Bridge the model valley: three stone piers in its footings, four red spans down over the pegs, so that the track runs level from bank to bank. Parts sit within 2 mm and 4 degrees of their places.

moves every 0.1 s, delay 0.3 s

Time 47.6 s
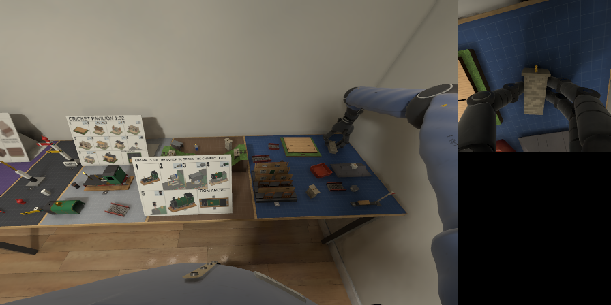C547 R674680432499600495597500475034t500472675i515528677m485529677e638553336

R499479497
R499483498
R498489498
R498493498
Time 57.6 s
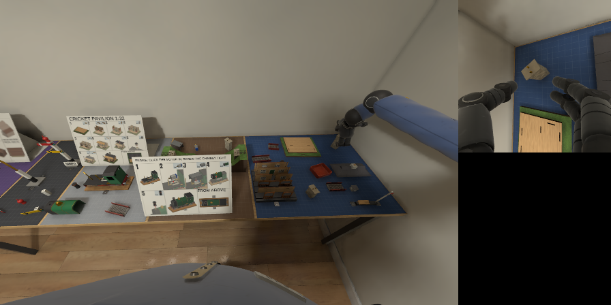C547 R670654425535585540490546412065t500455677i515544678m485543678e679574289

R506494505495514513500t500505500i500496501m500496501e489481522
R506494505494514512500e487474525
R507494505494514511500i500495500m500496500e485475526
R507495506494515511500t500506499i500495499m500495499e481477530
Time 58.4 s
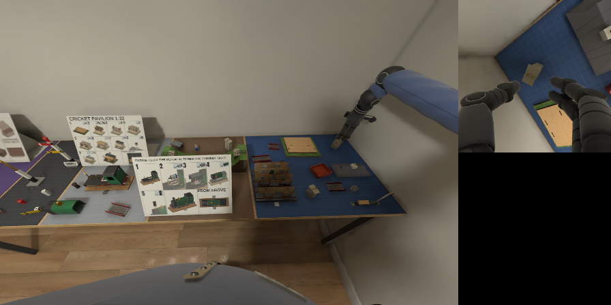C547 R676652429512598516441520422053t500462676i515538678m485537678e669558307

R505499503493513505500t500499500e462493539
R503500502494510504500e464499535
R502500502496508503500
R501500500497505501500
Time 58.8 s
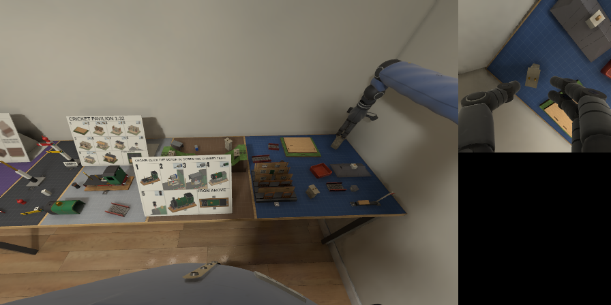C547 R679652431503600505424505435055t500461677i515539678m485538678e657551321

R500500499e481501518
hold
hold
hold
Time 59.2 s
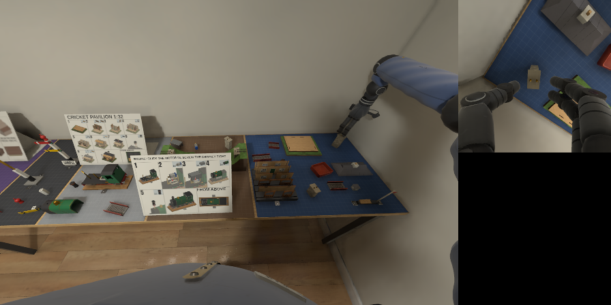C547 R680651432500600500419500441056t500460677i515539678m485538678e649549327

R498499499
hold
hold
hold
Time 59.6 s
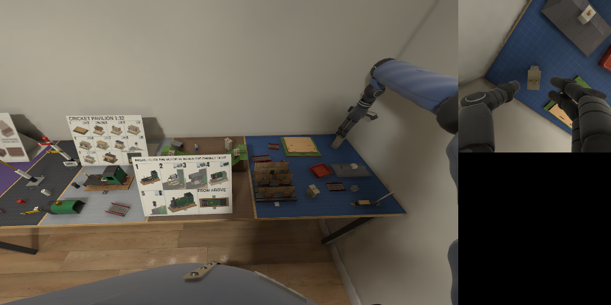C547 R680653432500600500419500441056t500460677i515539678m485538678e649550328

hold
R498498497
R498498496
hold
hold
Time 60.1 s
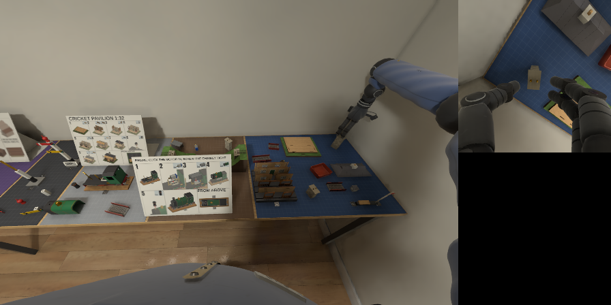C547 R680653432500600500419500441056t500460677i515539678m485538678e649550328

R498499498500501500500t500501500i500499500m500499500
R499502498t500505500i500495500m500495500
R500507497
R500514497t500505500i500495500m500495500e490508508
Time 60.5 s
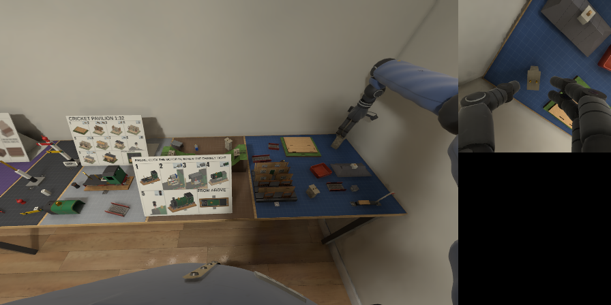C547 R680653431500600500419500441056t500460677i515539678m485538678e649550327

R500519498500501500500t500506499i500495499m500495499e487508511
R499519499t500501500i500499500m500499500e486509510
R498517499t500504500i500496500m500496500e488510510
R499512498t500504500i500496500m500496500
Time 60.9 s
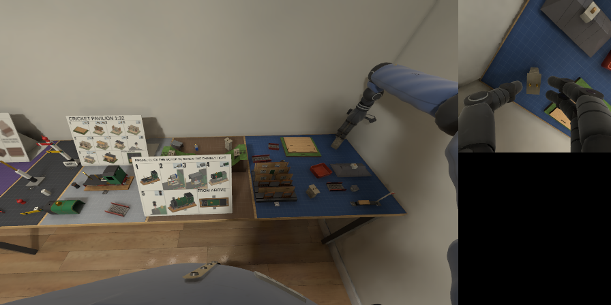C547 R680659431500600500419500442044t500466677i515533678m485532678e648552328

R499507497t500505500i500495500m500495500
Ri500498500m500498500
Rt500509497i500493498m500493498
Rt500503500i500498500m500498500
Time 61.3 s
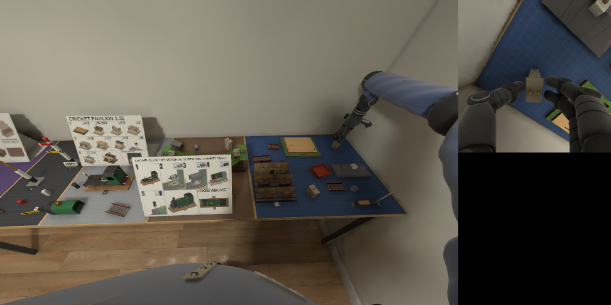C547 R681666431500600500418500442035t500471676i515529678m485528678e647553329

Rt500502500i500497500m500497500
Rt500501502i500497501m500497501
Rt500503501
Rt500504500i500496500m500496500
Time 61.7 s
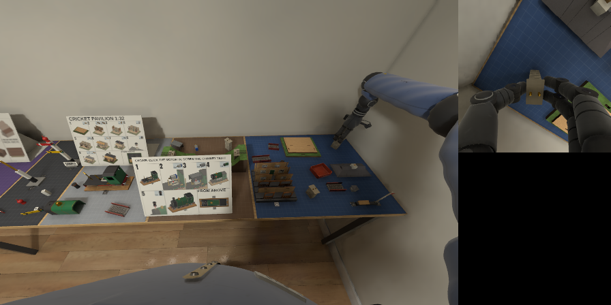C547 R680666431500600500418500442027t500476676i515525677m485525678e648553329

Rt500504500i500495500m500496500
Rt500505498i500497499m500496499
Rt500514494i500491496m500490496
Rt500522490i500485494m500484494
Rt500519492i500486495
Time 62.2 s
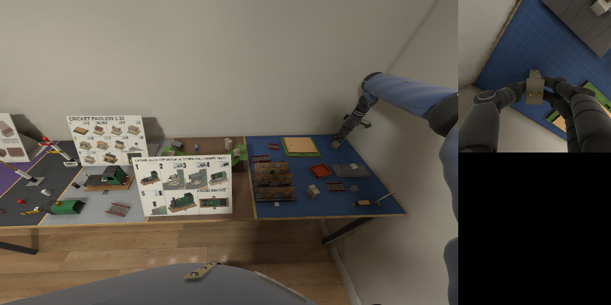C547 R680666431500600500418500442021t500478677i515521678m485521678e648553329

R498494498t500520492i500485495m500484494
R498489498
R498482498
R498478498e494491507
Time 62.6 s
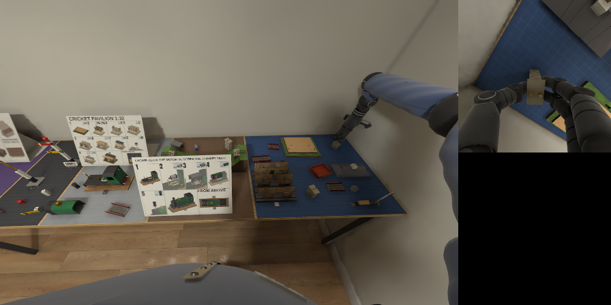C547 R680666431500600500418500442018t500480676i515521677m485521678e648553329

R499481498e491491507
R498486498e490496507
R498493498e491502508
hold
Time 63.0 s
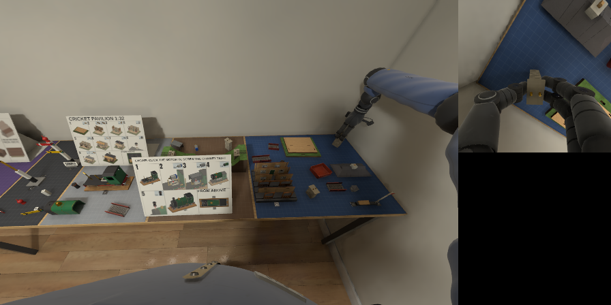C547 R680660431500600500418500442018t500480676i515521677m485521678e649547328

hold
hold
R498492498t500518492
R497485498
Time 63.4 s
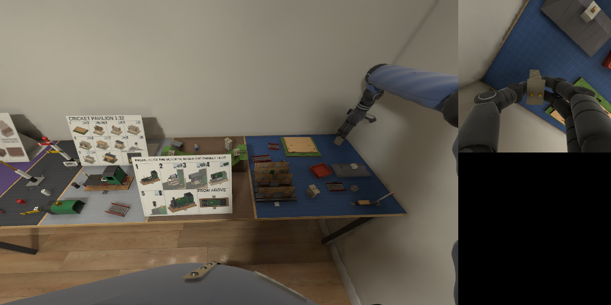C547 R680657431500600500418500442018t500480676i515521677m485521678e649546328

R495473497500501500500
R491465496500502500500
R482456495500502500500e499473498
R472454493500503500500e501466494
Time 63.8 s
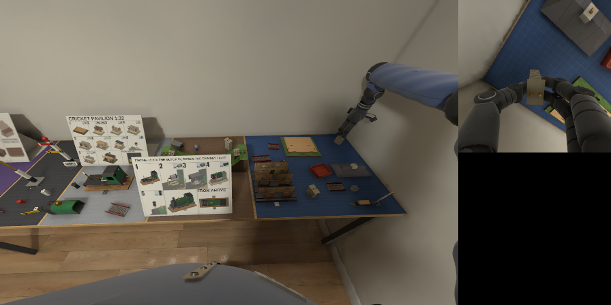C547 R680654431500600500418500442018t500480676i515521677m485521678e650543327

R463454493500503501500e499464494
R458460491499503501500e497470495
R454466491499503501500e494469497
R450471490499504501500e495474496
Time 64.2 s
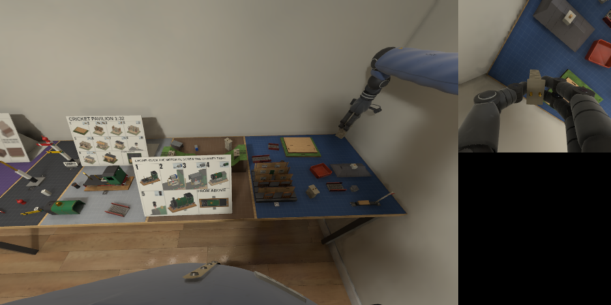C547 R672636430501600501416501446018t500480676i515521677m485521678e653527321

R448475490499504501500e495480497
R447478490499504501500e491479500
R445481489499504501500e490481502
R443483489499504501500e492488502
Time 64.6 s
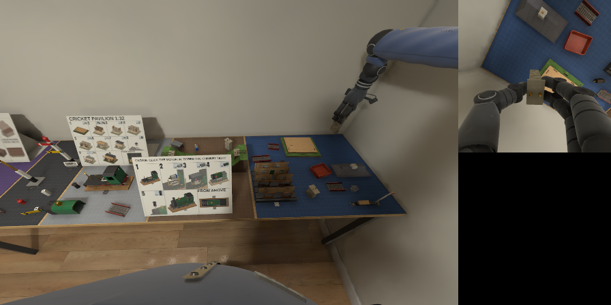C547 R653623426500600501413501450018t500480676i515521677m485521678e653514317

R444487489499504501500e492493504
R443490490499504501500e486486506
R443491490500504501500e485486507
R442492489500504501500e487492508
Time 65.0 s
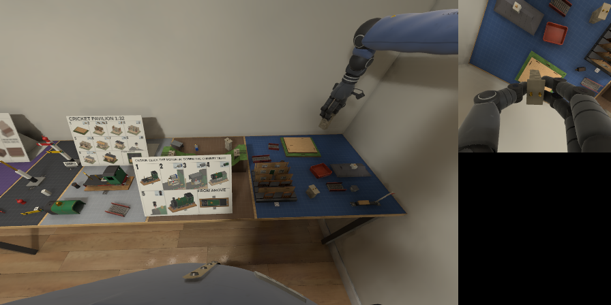C547 R630616422500600500411500455018t500480676i515521677m485521678e651507316

R442495489500504501500e488500511
R442497489499504501500e487502513
R443499489499504501500e486504514
R443499490500504501500e480494513
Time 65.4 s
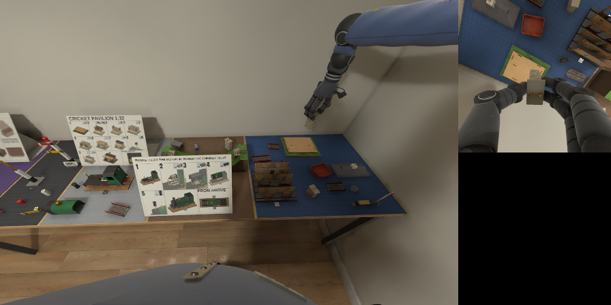C547 R607613418500600501408500461018t500480676i515521677m485521678e645501319

R443500489500504501500e476488513
R442499489500504501500e476492514
R442500489500505501500e478500516
R444502489499505501500e479505517
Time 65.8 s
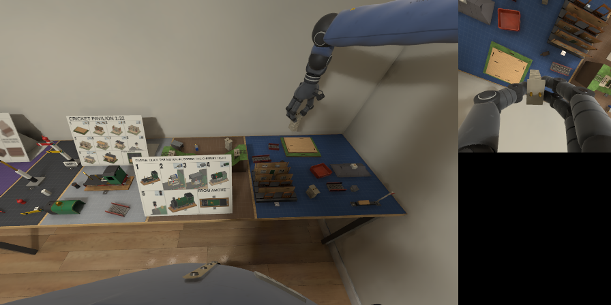C547 R583613414500600500406500467018t500480676i515521677m485521678e637498324

R444502489499504501500e477506518
R444502490500504501500e476506518
R443502489500504501500e474506518
R442503488500504501500e472507519
